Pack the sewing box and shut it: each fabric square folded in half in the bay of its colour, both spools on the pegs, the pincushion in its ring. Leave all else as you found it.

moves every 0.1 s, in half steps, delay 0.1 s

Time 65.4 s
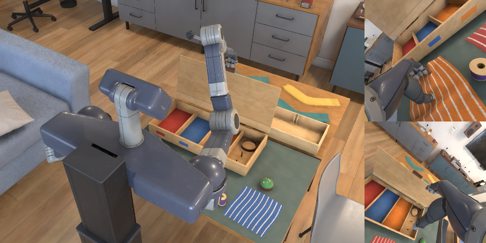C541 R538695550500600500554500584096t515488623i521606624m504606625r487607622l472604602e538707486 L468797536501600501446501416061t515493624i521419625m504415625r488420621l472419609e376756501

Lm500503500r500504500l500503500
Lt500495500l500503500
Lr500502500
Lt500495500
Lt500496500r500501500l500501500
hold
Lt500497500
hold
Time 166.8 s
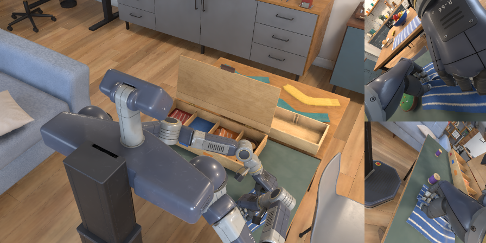C541 R560797449499600501428498569003t516541621i521558624m504561624r487558622l472559609e558742361 L583797471502600499415502552008t515466625i521444626m504444625r487444622l472442609e487736508

Rt500502500r500499500 L497500499t500493498i500506498m500504499
Ri500498500m500498500l500499500
Lt500497499i500502499
Rm500497500r500499500l500499500 Lt500499500i500501500r500501500l501501500
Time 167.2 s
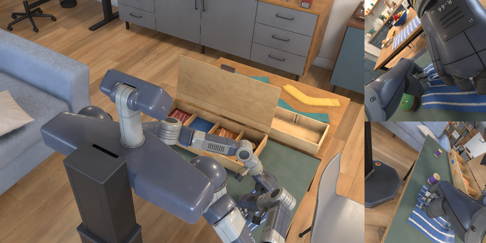C541 R560797449499600501427498569002t516542621i521557624m504561625r487557622l472559609e558742361 L583797471502600499415502552000t515462624i521448625m504447625r487451622l472449610e487736508

Rt500503499i500497499r500498500l500499500
Rl500499500 Lt500500501m500500501
Rm500497499l500499500
Lt500498499i499502499m500501500r500501500l500501500
Lt501493498i499505499m500503499
Lt501490497i499507498
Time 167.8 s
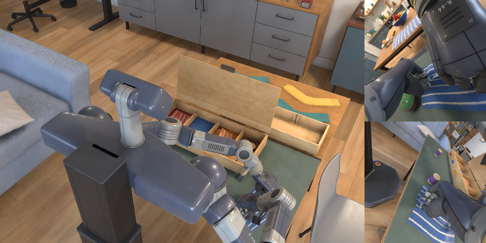C541 R560797449499600501428498569000t516542622i521557624m504558624r487555622l472557609e558742361 L583797471502600499415502552000t515462624i521448625m504448625r487453622l473451610e487736508

Rl500499500
Lm501502499
Lt501490497m501503499
Rt500503499
hold
Li500507498
hold
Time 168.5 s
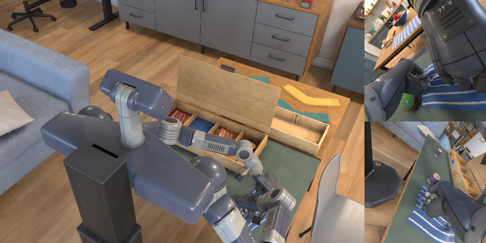C541 R560797449499600501428498569000t516542622i521557624m504557624r487555622l472556609e558742361 L583797471502600499415502552000t515462624i521448626m504449625r487453622l473451610e487736508

R497494499 L497496499
R497488499 L498490497t501490497i499507497
R497480502 L498480497t501490497i499507497
R496472500 L496472498
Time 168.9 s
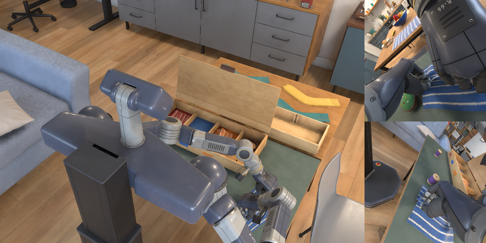C541 R560796449499600501428498569000t516542622i521557624m504557624r487555622l472556609e558741361 L583795470502600499415502552000t515461624i522449626m505450625r487453622l473451610e487736508

R496470500 L497468499
R497470499 L497468502
R497472499 L496470500
R499472498 L496474500
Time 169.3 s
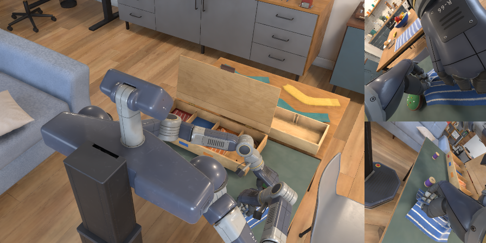C541 R560789449499600501428498569000t516542622i521557624m504557624r487555622l472556609e559739361 L583789471502600499415502552000t515461624i522448626m505449625r487453622l473451610e487733510

R498472497 L494474502
R498472497 L492470503
R499474498 L492470505
R502474499 L492472505
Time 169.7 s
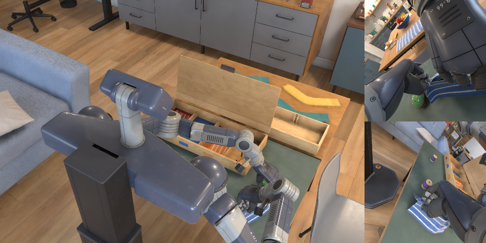C541 R560783449499600501428498569000t516542622i521557624m504557624r487555622l472556609e560737360 L582783471502600499415502552000t515461624i522448626m505449625r487453622l473451610e486731512

R501476497e508484497 L493476504
R498480497 L493480504e500484507
R498486497 L493484504
R499490498 L495490503
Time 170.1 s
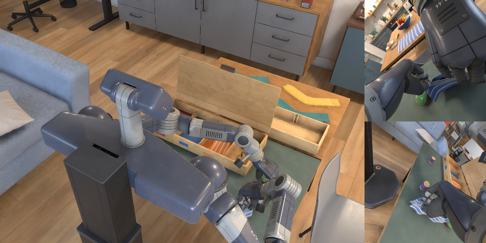C541 R560779448499600501427498569000t516542622i521557624m504557624r487555622l472556609e561734360 L581778473502600499415502552000t515460624i522448626m505449625r487453622l473451610e485728514

L496494500
hold
hold
R497498499
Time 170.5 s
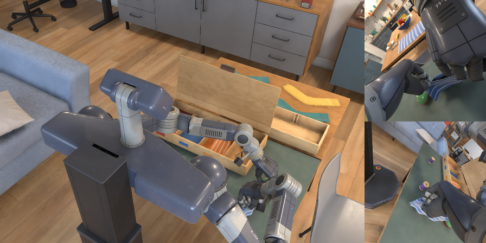C541 R561778448499600501428498569000t516542622i521557624m504557624r487555622l472556609e561733360 L580778473502600499415502552000t515460624i522448626m505449625r487453622l473451610e485728514

hold
hold
hold
hold
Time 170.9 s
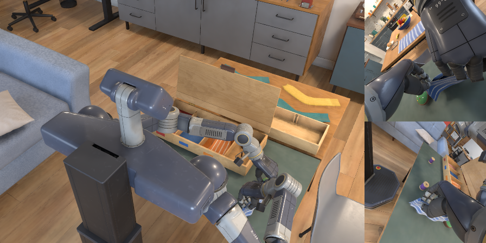C541 R561778448499600501428498569000t516542622i521557624m504557624r487555622l472556609e561733360 L580778473502600499415502552000t515460624i522448626m505449625r487453622l473451610e485728514

hold
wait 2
R497496499 L497496499
R497484502 L492486503
R494470506 L488472508500498500500
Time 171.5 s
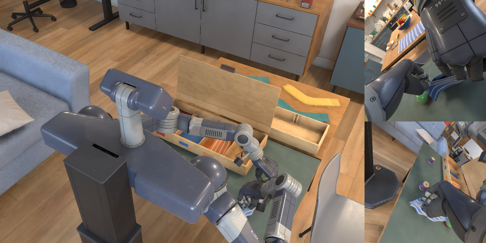C541 R561778448499600501428498569000t516542622i521557624m504557624r487555622l472556609e561733360 L580778473502600499415502552000t515460624i522448626m505449625r487453622l473451610e485728514

R489454509 L482456516
R485444514 L478448521502498499500
R481448519 L473452524
R479458523e529476519 L472460527
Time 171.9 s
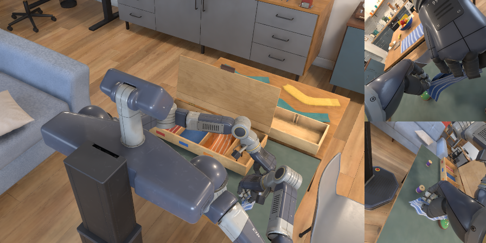C541 R559769451499600501428498569000t516542622i521557624m504557624r487555622l472556609e564730361 L577769476502600500414502551000t515460624i522448626m505449625r487453622l473451610e483724519

R477470527e530478521 L472470530502498499500
R477478531 L469478534e473486529
R473482536 L468482539502498499500
R472484542 L468484542
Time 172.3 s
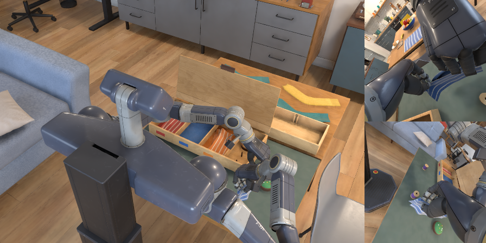C541 R555762457499600501427499569000t516542622i521557624m504557624r487555622l472556609e571725366 L572762483503600501413502550000t515460624i522448626m505449625r487453622l473451610e477722525

R470486546 L467488545501498502500
R469486548 L468486549503496501500
R467488552 L469486551502496499500
R466488555e540480567 L467490552e463498524
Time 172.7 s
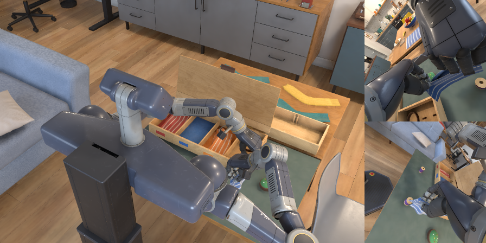C541 R550759465499600501427499569000t516542622i521557624m504557624r487555622l472556609e579723376 L566760492503600502413502549000t515460624i522448626m505449625r487453622l473451610e469721531

R465490556e535476570 L467492552502498499500
R465492556 L467490557
R465494556 L467490557502498499500
R465496553500500500500 L467494557502496499500
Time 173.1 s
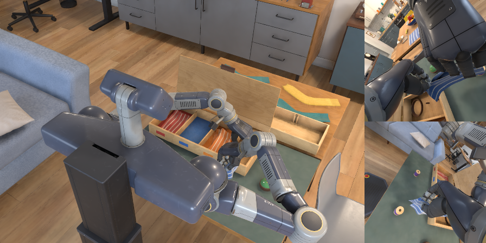C541 R542757479499600501427499569000t516542622i521557624m504557624r487555622l472556609e586719391 L558757505504600503412502547000t515460624i522448626m505449625r487453622l473451610e461721537

R467496552 L469494555
R468496554e512482571 L471496554502498499500
R470496553 L472498553503496501500
R472498553502500499500 L471498552e470498509
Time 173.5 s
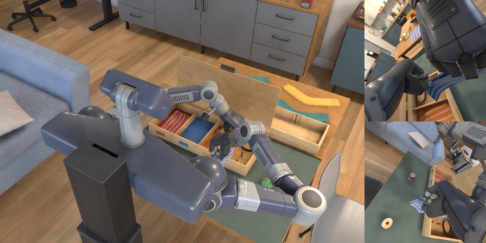C541 R535756491499600500427499569000t516542622i521557624m504557624r487555622l472556609e590716407 L552757518505600505411502545000t515460624i522448626m505449625r487453622l473451610e453723540

R472500553 L474498552502498499500e472498508
R472500556 L477500553503496498500e474502507
R475500557 L475502554e474504507
R477498557499500498500 L472500556502496499500
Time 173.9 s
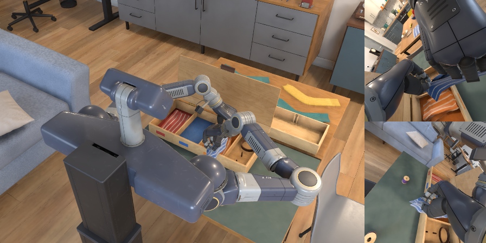C541 R529756503499600500427499569000t516542622i521557624m504557624r487555622l472556609e590713422 L547757529505600507409502542000t515460624i522448626m505449625r487453622l473451610e446723542

R477496557 L472500556503496498500
R475496557 L474500555503496498500
R476498556e481494560 L475500554
R478500555e481494555 L476498556503496501500
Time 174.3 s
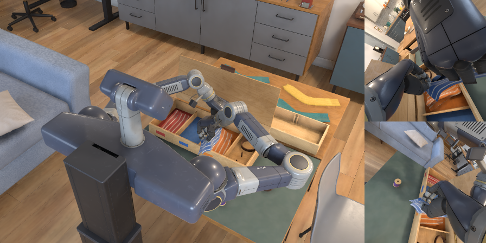C541 R524756516500600499427500569000t516542622i521557624m504557624r487555622l472556609e587712437 L541757542507599508408503540000t515460624i522448626m505449625r487453622l473451610e440724543

R480504553e476498556 L479498556503496498500
R479504552e476504551 L477498557503496498500
R479500552e475500549 L478498555
R477502550502498499500e472504549 L477504553503498501500
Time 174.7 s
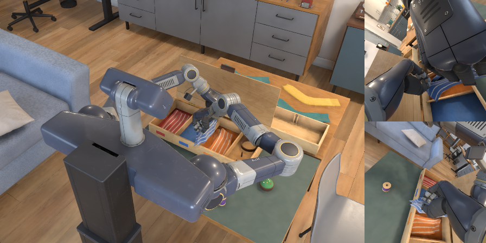C541 R520756527500600499427500569000t516542622i521557624m504557624r487555622l472556609e582711448 L537757553507599510408503538000t515460624i522448626m505449625r487453622l473451610e437723544

R480500551e471502547 L480500553502498499500
R482500550e468500547 L481498552502498499500
R483502547e469504541 L481502548
R481502545 L481500545
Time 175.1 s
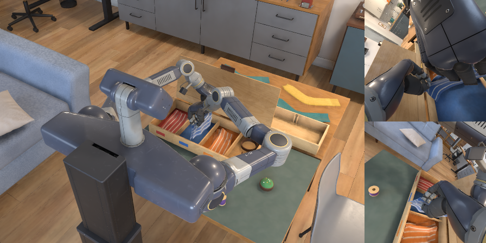C541 R516757539500600500427500568000t516542622i521557624m504557624r487555622l472556609e576712459 L533758566508599511407503536000t515460624i522449626m505449625r487453622l473451610e436723544

R479516542 L481514541
R481524541 L483522540
R487532535 L484530534
R490530528 L486530526
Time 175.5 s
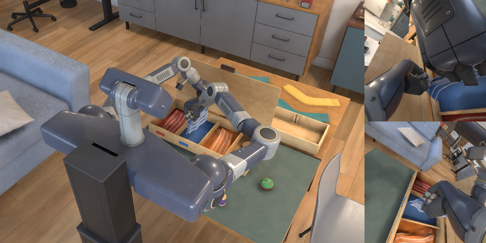C541 R512759549500600500427500568000t516542622i521557624m504557624r487555622l472556609e569713467 L529759576507599511407503536000t515460624i522448626m505449625r487453622l473451610e437723544

R492524517 L491524515
R495516510 L495518510502498499500
hold
hold
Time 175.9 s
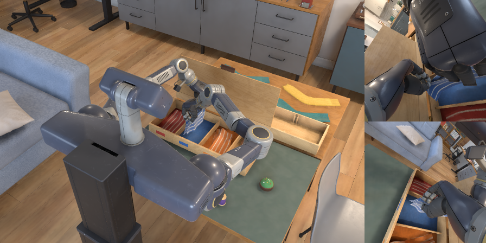C541 R510766555500600500427500568000t516542622i521557624m504557624r487555622l472556609e565717471 L526766582507599511407503536000t515460624i522448626m505449625r487453622l473451610e438725543

hold
L499498498
hold
R501498494
hold
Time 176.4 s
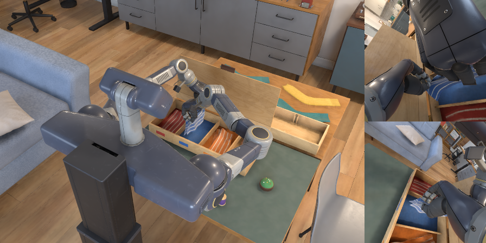C541 R510766556500600500427500568000t516542622i521557624m504557624r487555622l472556609e565717471 L526766583508599512406503535000t515460624i522448626m505449625r487453622l473451610e438725543

hold
hold
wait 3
R499498498
R494500502 L493498500
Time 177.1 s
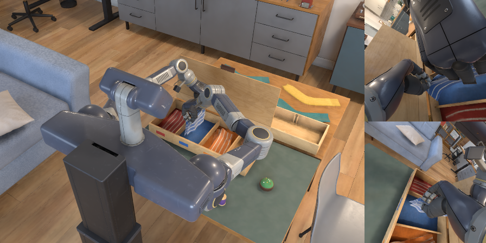C541 R510766556500600500427500568000t516542622i521557624m504557624r487555622l472556609e565717470 L526766583508599512406503535000t515460624i522448626m505449625r487453622l473451610e438725543

R488500503 L488500503
R481502507e484496515 L481504507500502500500
R476506511e480498517 L476508511
R476510511e479504516 L475510509
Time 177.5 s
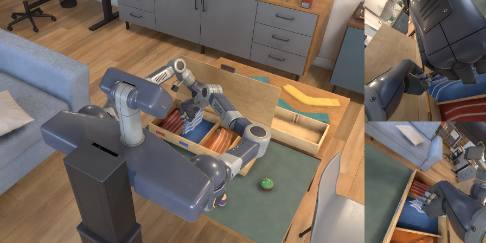C541 R507767557500600500427500568000t516542622i521557624m504557624r487555622l472556609e563716472 L523767584508599512407503536000t515460624i522448626m505449625r487453622l473451610e436726543

R477510508e479506516 L478512507
R480512506501500502500 L481514507501500502500
R482516505 L483518506
R484520505501500502500 L484520505502500503500
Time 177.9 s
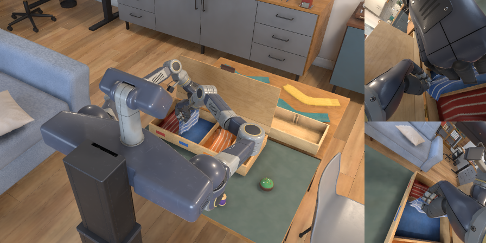C541 R502769559500600500427500568000t516542622i521557624m504557624r487555622l472556609e559717475 L519770586507599512407503536000t515460624i522448626m505449625r487453622l473451610e434727543

R484524505502500503500 L486524504502500503500
R489528502503500505500 L491526501502500503500
R494526499503500505500 L494526499503500505500
R501526494503500505500 L501526494503500505500e504502500
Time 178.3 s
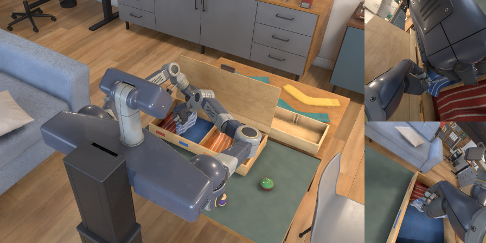C541 R499775561498600501427498568000t516542622i521557624m504557624r487555622l472556609e557721476 L516775588505599513407500536000t515460624i522448626m505449625r487453622l473451610e433730543

R505526492503500505500e508520490 L505526492503500505500
R508526490504500507500 L508524490506500506500
R511522491506500506500 L511524488506500506500
R516524488504500507500 L514522489504500507500
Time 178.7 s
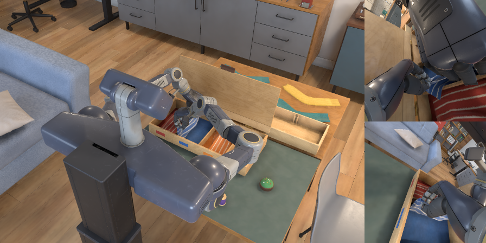C541 R500782560493600504427492568000t516542622i521557624m504557624r487555622l472556609e559726474 L516782587501599516407495536000t515460624i522448626m505449625r487453622l473451610e433731543

R517522486505500508500 L514520489504500507500
R519520485505500508500 L517518486505500508500
R518516484504500507500 L521518484505500508500
R520516483504500507500 L521516484506500506500
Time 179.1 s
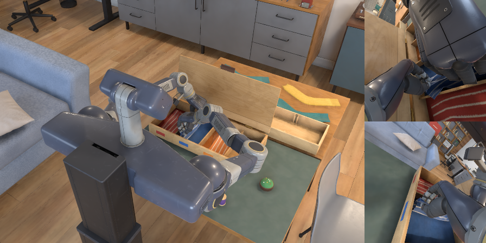C541 R503786558488599507427486567000t516542622i521557624m504557624r487555622l472556609e562733469 L519786585496598519407489536000t515460624i522448626m505449625r487453622l473451610e437731542

R520516483504500507500 L520516483506500506500
R520516483504500507500 L520516483504500507500
R521516484503500505500 L520514483503500505500
R519514485503500505500 L519512485503500505500
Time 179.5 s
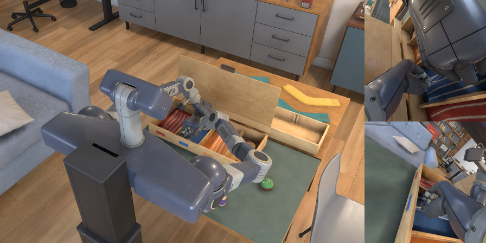C541 R508790555482598511428480567000t516542622i521557624m504557624r487555622l472556609e565739463 L524791582490597523408482535000t515460624i522448626m505450625r487453622l473451610e441732541

R515510486503500505500e506512484 L516510488
R510506489 L511506491504500502500
R507502493 L505502492
R503502493 L501500494
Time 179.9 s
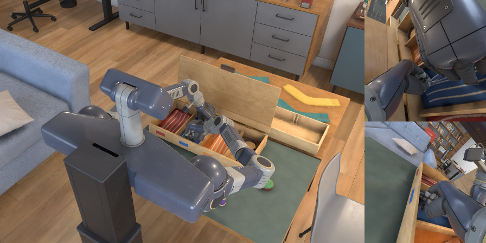C541 R511792553480597513429477566000t516542622i521557624m504557624r487555622l472556609e567741459 L527793580488596525409479535000t515460624i522448626m505450625r487453622l473451610e445732540

hold
hold
R499498498
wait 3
R497498499 L500498496
hold
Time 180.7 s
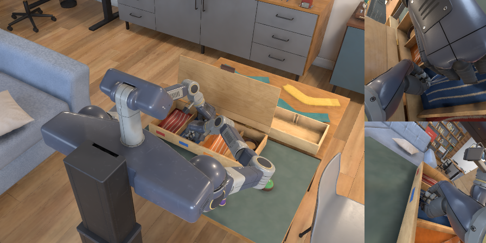C541 R511793552480597512429477566000t516542622i521557624m504557624r487555622l472556609e567742458 L528793580488596525409479535000t515460624i522448626m505450625r487453622l473451610e445732540

hold
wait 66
R501500497503500501500 L499498498498500501500t501491497
R503502498t500499500i500499500m500502500r500502500l500503500 L499498498498498501500t501495498i499503498m500499499r500496500l499496500
Rt499492502i500505501m500506501r500507500l500508500 Lt500503500i499496500m499493500r500489501l499491501
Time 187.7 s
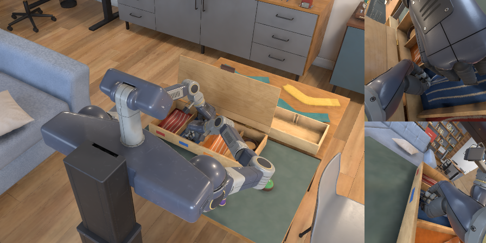C541 R511793553479597513429476566000t516542622i521557624m504557624r487555622l472556609e567742458 L528793580487596524409479535000t515460624i522448626m505450625r487453622l473451610e446732540

Rt499488502i500507501m500506501r500509500l499509500 Lm499494500r500492500l500491500
R501496494t499486502i500509501m500508501r500509500l500510500 L500494496t500511501i500489500m500488501r501490500l500489500
R504494495499500498500t500492501i500505500m500504500l501505500 L501492494499500498500t500505501i500494500m500496501r500495500l500495499
R506494494t500494501i500505500m500505500r500505500l501505500 L504490495t500508500i500491499m500493500r500491500l501493499
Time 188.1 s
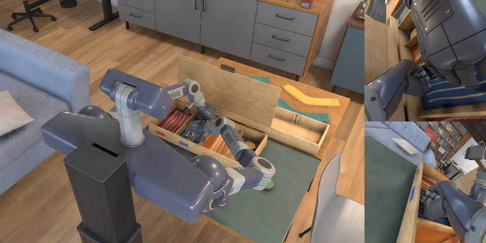C541 R512793552479597513429476566020t515530624i521565625m504565625r487565622l472567609e567742458 L528792579487596524408479534011t515466624i521441626m504440625r488442622l472440610e446732540

R507494493499502498500t500496500r500504500l501504500 L504490495499500498500t500503500i500497500m500498500r500495500l501495500
R508490490498502497500t500497500l500503500 L505486492498500497500t500504500i500496500m500496500r500495500l500494500
R510486489497500495500t500497500i500502500m500501500r500502500l500502500 L506482491497500495500t500503500m500497500r500497500l500496500
R511482491496500493500t500495501i500501500m500501500 L509480492497500492500t500502500i500498500l500497500
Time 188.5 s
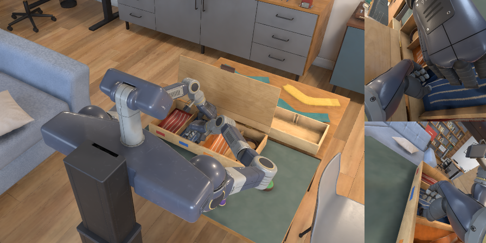C541 R513791551482598512429478567025t515528624i521568625m504568625r487569622l473571609e569741457 L529790578489597523408482535021t515471624i521435625m504436626r488435622l472433609e446731540

R511480491496500493500t500495501 L508480490497500492500
R508472490496500493500t499495501 L502474492496500493500
R506464491495500492500 L497468495495500492500e490490506
R505458492494500490500t499496500 L494464494494500490500
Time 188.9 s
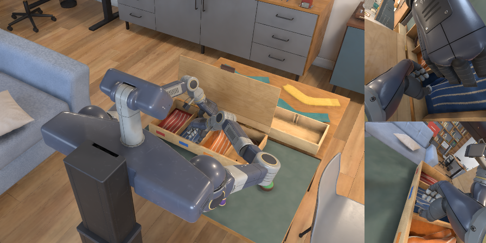C541 R515787550486599509428484568029t515525624i521569625m504569625r487570622l472572609e571736457 L531786577494598520407487535024t515472624i521434625m504434625r487433622l473431609e444731541

R501458490494498490500t500499500i500502500m500502500r500502500l500502500e506456513 L492462495494500490500t500501500i500499500m500499500r500499500l500499500
R504460481495498492500e511458502 L489462498495500492500
R507462470496500493500t500499500i500503500m500503500r500503500l500503500 L484464501496500493500t500502500i500498500m500498500r500498500l500498500
R511462462496500493500 L484464498496500493500
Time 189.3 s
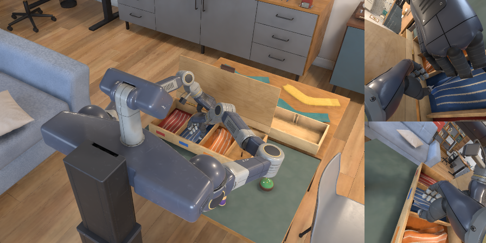C541 R517778547493600505427492568034t515522625i521571625m504571625r487571622l472573609e573727459 L529778577501599516407495535025t515473624i521433625m504433625r487433622l473431609e439729542

R510460460496500493500t500498500i500503500m500503500r500503500l500503500 L484464498497500495500t500502500i500498500m500498500r500498500l500498500
R510460463496500493500 L483464499497500495500
R510464467497500495500 L484466501494500494500
R506478480498500497500 L490478499
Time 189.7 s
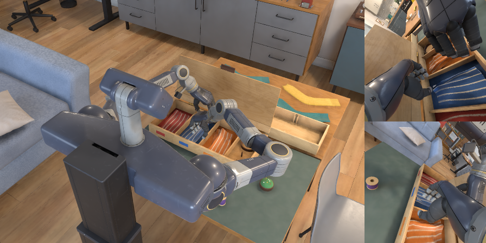C541 R520769538499600501427498568039t515520625i521574625m504574625r487575622l472577609e578720454 L526770577506599513407501536029t515475624i521431625m504431625r487430622l473428609e435729543

hold
hold
hold
R503500486t500499500i500501500m500501500r500501500l500501500 L497504502501502497500t500499500i500501500m500501500r500501500l500501500
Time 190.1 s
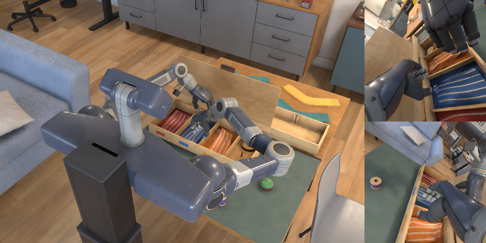C541 R520768537500600501427499568039t515520625i521574625m504574625r487575622l472577609e579719453 L525768577507599511407503536029t515475624i521431625m504431625r487430622l473428609e434728543

R508500469t500497500i500502500m500502500r500502500l500502500e514498477 L492510505500506496500t500496500i500504500m500504500r500504500l500504500
R515500453e521496463 L489516509497508495500t501496499i500502499m500501499
R516498440t500497500i500503500m500503500r500503500l500503500e525500451 L489520509494510494500t500497500i500503500m500503500r500503500
R519498433i500502500e524502444 L489522509494510494500i500501500m500501500r500504500l500504500
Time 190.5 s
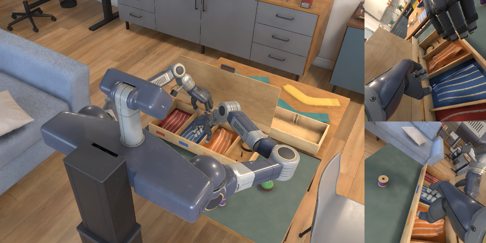C541 R523768529500600501427499568044t514518625i521576625m504576625r487577622l472578609e582718448 L524771579511599509408506540023t515472624i521434625m504433625r487434622l472432609e434730543

R519498433t501497500i500503500m500502500r500503500l500503500e521502444 L489522509496510493500t500495499i500503500m500502500r500505500l500505500
R519500433498498501500e519504440 L489522509496508493500t500496500i500505500m500505500
R519502433t500497500i500502500m500502500r500502500l500502500 L490524506497508495500r500504500l500504500
R520502435 L493522507498506497500t500498501i500504500m500505500
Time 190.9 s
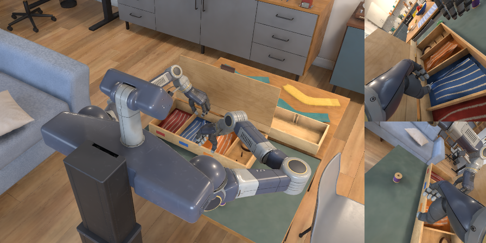C541 R527768515499600501426499568049t515515625i521579625m504578625r487580622l472582609e587718434 L522776581516599504412512546016t515468624i521437625m504437625r487439622l472437609e436732542

R520502435t500498500i500502500m500503500r500502500l500502500 L494524506498504497500t500497500i500504500m500504500r500502500l500502500
R518502436499500498500 L496522505498504497500i500502500m500501500
R517502434t500498500i500502500m500502500r500502500l500502500e504500436 L496524505499504498500t501493498i500504499m500502499
R517504434i500502500e500500433 L497524502t500499500i500501500m500501500
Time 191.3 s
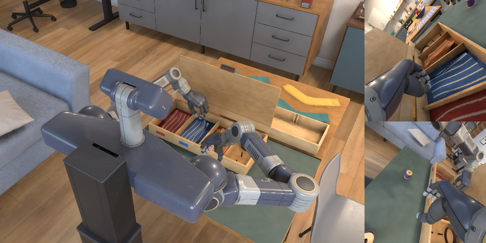C541 R531768503500600501426499568053t515513625i521581625m504581625r487581622l472584609e590720419 L521781583518598502414515548009t515465624i521441625m504441625r487441622l472439609e440733541

R516508435t500498500i500502500m500502500r500502500l501502500e496506431 L500522500t500496499i500502499m500502500
R517512437e491510430 L500524500t500494498i500503499m500502499
R517514437t500498500i500502500m501502500r501502500l500502500e486512430 L500524500t500502500i500499500m500500501
R517518437l500501500e482514428 L500524500t500504501i500498501m500499500
